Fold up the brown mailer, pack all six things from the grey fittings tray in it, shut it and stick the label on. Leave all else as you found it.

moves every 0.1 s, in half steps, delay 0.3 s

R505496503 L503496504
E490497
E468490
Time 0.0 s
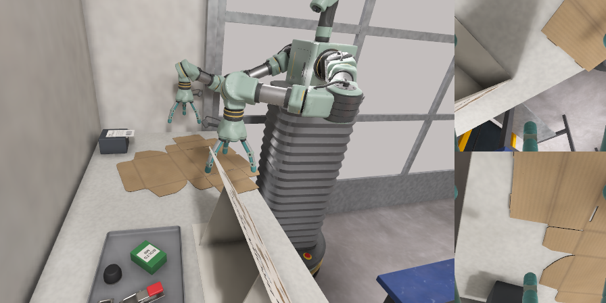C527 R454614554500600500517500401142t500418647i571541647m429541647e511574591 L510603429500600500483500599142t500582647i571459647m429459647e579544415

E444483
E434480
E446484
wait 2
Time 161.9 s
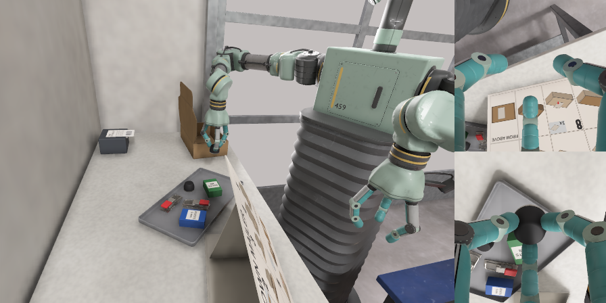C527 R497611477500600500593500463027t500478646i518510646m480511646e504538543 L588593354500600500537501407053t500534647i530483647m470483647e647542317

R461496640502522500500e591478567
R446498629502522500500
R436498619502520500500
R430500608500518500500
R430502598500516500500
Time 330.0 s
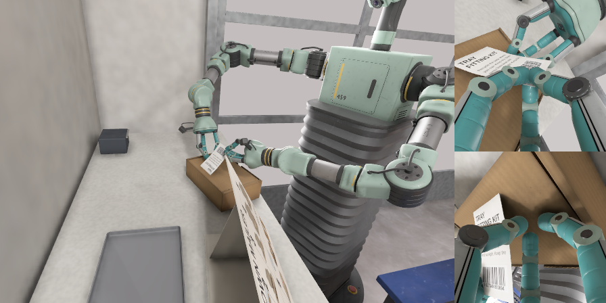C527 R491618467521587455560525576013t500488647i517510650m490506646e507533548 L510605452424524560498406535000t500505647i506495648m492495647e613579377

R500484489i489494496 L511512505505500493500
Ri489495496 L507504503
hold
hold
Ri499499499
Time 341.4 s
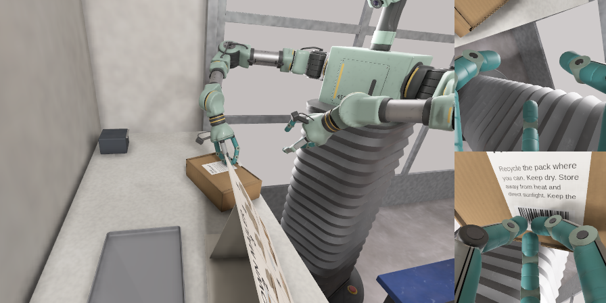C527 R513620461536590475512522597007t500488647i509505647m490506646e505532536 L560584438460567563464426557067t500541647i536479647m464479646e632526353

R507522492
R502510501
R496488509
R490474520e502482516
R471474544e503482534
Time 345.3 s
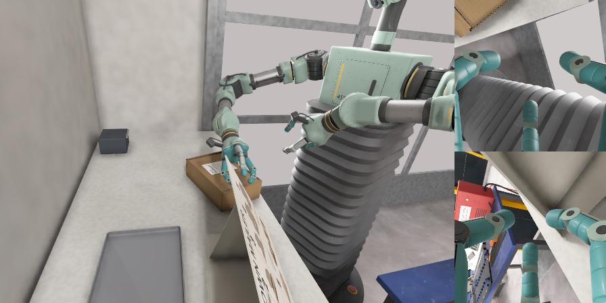C527 R521605407525532409501594533037t500474647i523513647m477513647e511569529 L560585438460567563464426557067t500541647i536479647m464479646e631527353

hold
hold
hold
R508496480
R515494459
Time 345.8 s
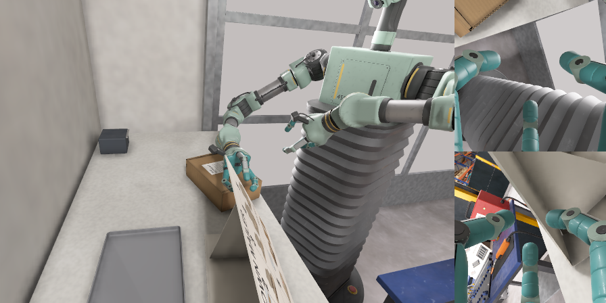C527 R522605402523515404498599515037t500474647i523513647m477513647e521587527 L560584438460567563464426557067t500541647i536479647m464479646e631527353

R518494440
R518494440t500501500i498499500m501499500
R512496449i499500500m501500500
R510496461t500503500i497498500m503498500
R506496474t500504499i495497498m505497498
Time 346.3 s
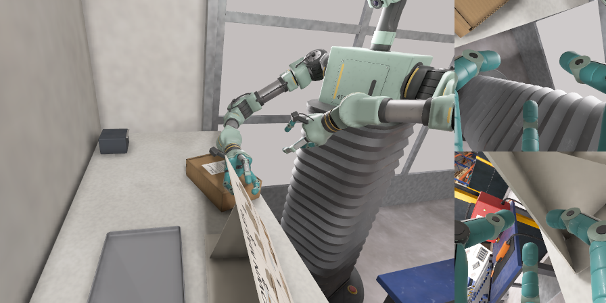C527 R523605396523514404498599514037t500474647i523513647m477513647e522587522 L560584438460567563464426557067t500541647i536479647m464479646e631527353

R503496486t500502500i498499500m502499500
Rt500505499i494496498m506497498
Rt500499501i501500501m499501501
Rt500499501m499500501
Rt500500501i500500501m499500500
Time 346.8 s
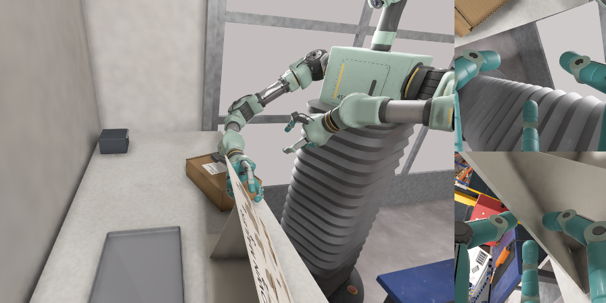C527 R524605388523515404498599514028t500477646i519511646m481511646e522587514 L560585438460567563464426557067t500541647i536479647m464479646e631527353

Rt500506498i493496497m507496497
Rt500503499i497498499m503499499
Rt500508497i491495496m509495497
R502498501t500500501i502501502m498501502
Rt500502499i497498499m502499499
R502498501t500507497i491495495m508495496
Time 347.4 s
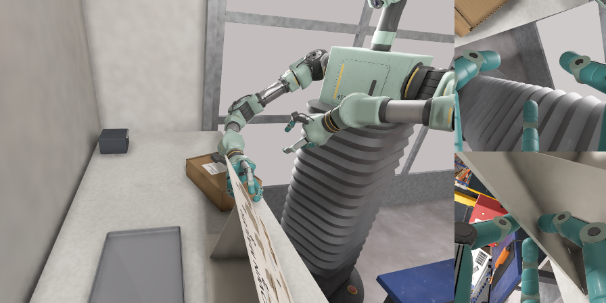C527 R524605388523515404498599514019t500481646i515508645m485509644e522587514 L560584438460567563464426557067t500541647i536479647m464479646e631527353

Rt500513494i483490490m516491491
hold
R501496503t500505498i491495496m507497497
Ri491495495
hold
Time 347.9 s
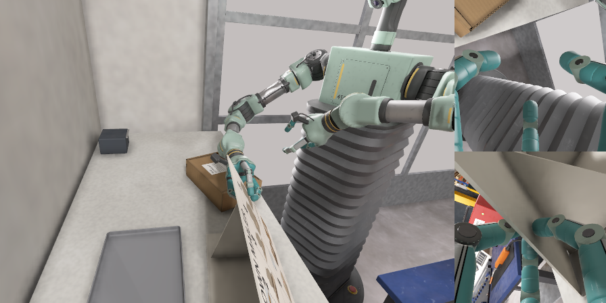C527 R524605388523515404498599515004t500489643i509505643m492504642e522587514 L560585438460567563464426557067t500541647i536479647m464479646e631527353

R499498502t500505498
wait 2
Rt500502499i493496497m504500499
hold
Rm504500498
R498498504i493496496
R497498507t500503498
R490496513500498500500
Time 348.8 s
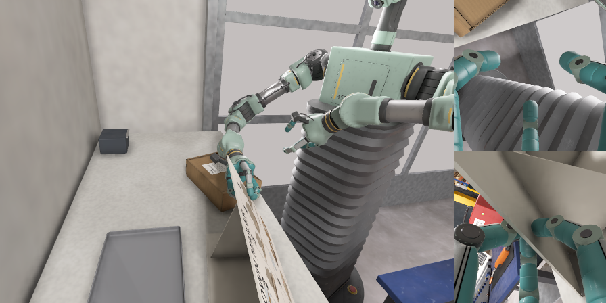C527 R524605388523515404498599514003t500490644i508505644m493502642e522588514 L560584438460567563464426557067t500541647i536479647m464479646e631527353

R485496520500494500500
R479496526500492500500
R474496532500490500500
R472496536500490500500
R470496537500490500500
R472496536500490500500
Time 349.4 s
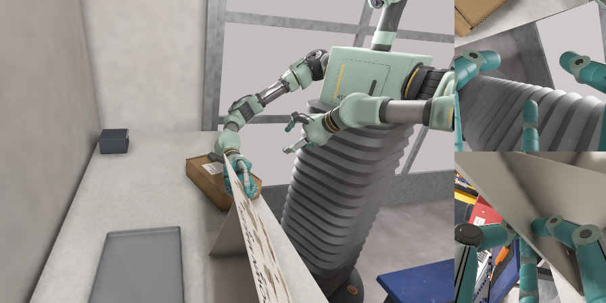C527 R522605390525515404497599515003t500489643i508504644m493502642e522588515 L560585438460567563464426557067t500541647i536479647m464479646e631527353

R473498534500490500500t500505499i492496496m505499498
R477496530500492500500
R481496525500494500500t500505498
R488496519500496500500t500506497i491495495m506499497
Ri490494495m507499497
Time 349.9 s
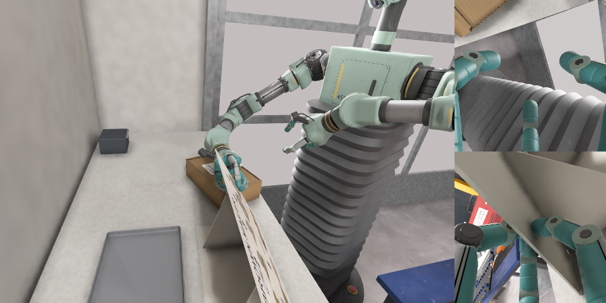C527 R516605397532515406496599515003t500490643i508505644m493502642e521587518 L560585438460567563464426557067t500541647i536479647m464479646e631527353

R498498506
hold
hold
hold
R502498501500498500500t500503499i495497498m503499499
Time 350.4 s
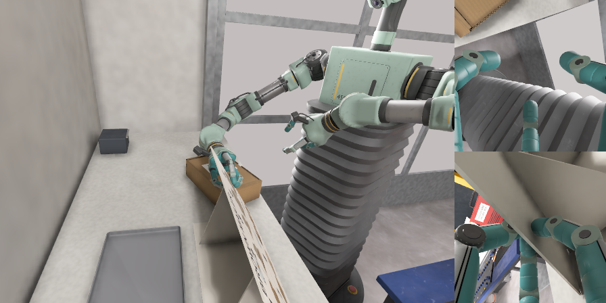C527 R513605401534515407496599514002t500490644i508505644m493502642e521586520 L560584438460567563464426557067t500541647i536479647m464479646e631527353

Rt500501500i499500500m501500500
Rt500499500i501501500m499501500
R504496502t500497500i502502500m498502500
Rt500496500i503502500m497503500
Rt500496500i503502500m496503500
hold
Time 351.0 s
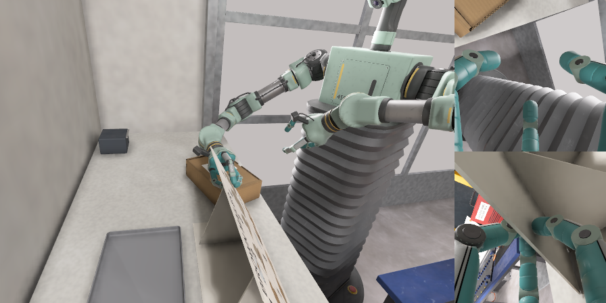C527 R513605401535515408496599514004t500489645i510505645m492502643e521586519 L560584438460567563464426557067t500541647i536479647m464479646e631527353

Rt500497501i504502501m496503502
Rt500496501i504502501m495504503
Rt500493501i507504501m493506503
Rt500494501m494505502
R502496505t500495501i505503501m495504501
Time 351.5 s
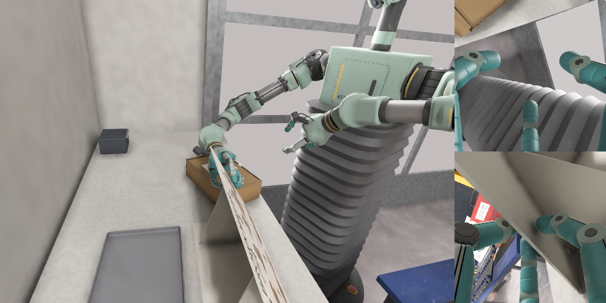C527 R513605401535515408496599514015t500484645i514508645m487506644e521586519 L560585438460567563464426557067t500541647i536479647m464479646e631527353

R499496513t500495501i505503501m495503501
R496496524t500495500m495503500
R491496542t500494500i505503500m495503500
R487492557503500499500t500497500i503502500
R485476578510504502500t500490500i509505500m491505500
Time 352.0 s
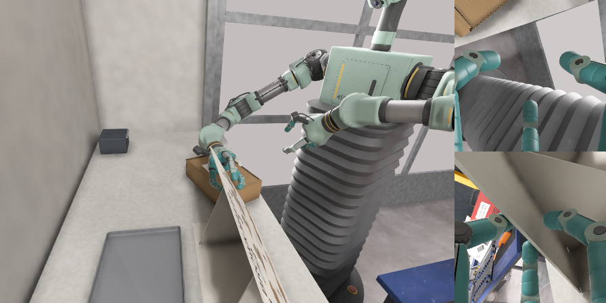C527 R513605402535515408496599514033t500475647i521512647m479512646e521586520 L560585438460567563464426557067t500541647i536479647m464479646e631527353

R485452595518508503500t500484500i515509500m485509500
R489432612526512506500
R494422621529514508500
R500418626529514508500
R506418628529516508500
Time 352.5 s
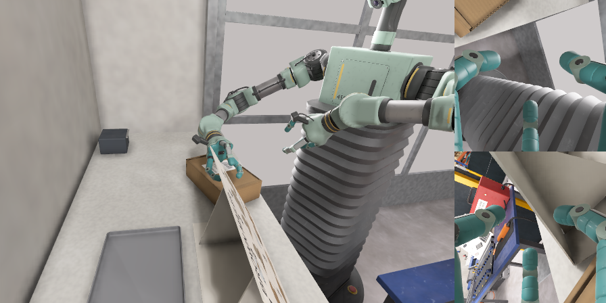C527 R510601415532521408495598521062t500460647i533519647m467519647e518582532 L560585438460567563464426557067t500541647i536479647m464479646e631527353

R510418627530514506500
R512420624530514506500
R514424618530514506500
R514430607530514506500
R515440590531514508500
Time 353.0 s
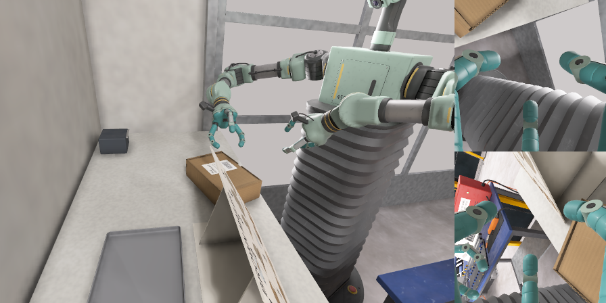C527 R509586441521541411494591541074t500455646i539523647m461523646e514557559 L560584438460567563464426557067t500541647i536479647m464479646e632527353

R512452570529514508500
R509468542522510505500
R506482522512506503500
hold
R504496502
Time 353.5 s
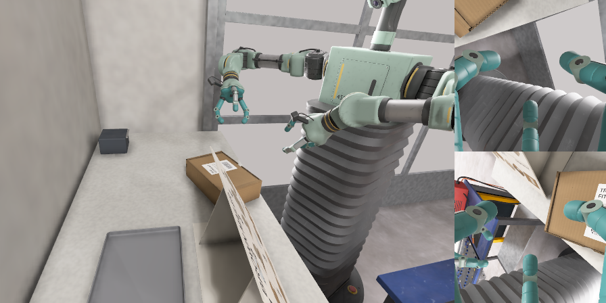C527 R512574461510560420495580559074t500455646i539523647m461523646e520540576 L560584438460567563464426557067t500541647i536479647m464479646e631527353

hold
hold
hold
hold
hold
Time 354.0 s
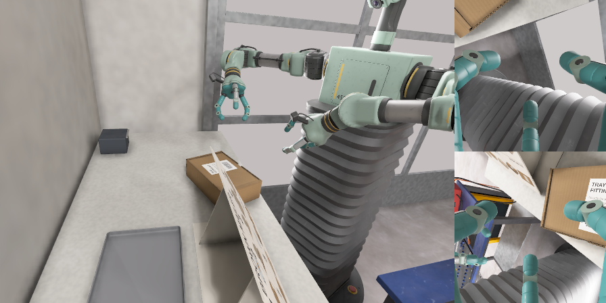C527 R512573463508562422495578562074t500455646i539523647m461523646e521538578 L560585438461567563464426557067t500541647i536479647m464479646e631527353

hold
hold
hold
hold
hold
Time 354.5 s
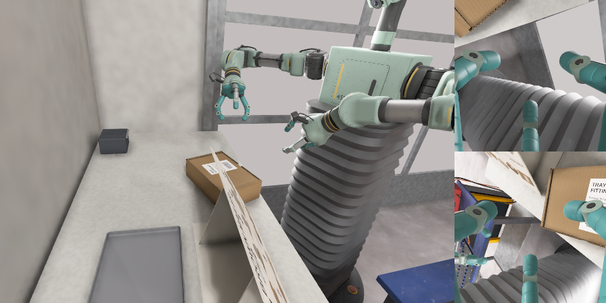C527 R512573463508562422495578562074t500455646i539523647m461523646e521538578 L560585438460567563464426557067t500541647i536479647m464479646e631527353

done
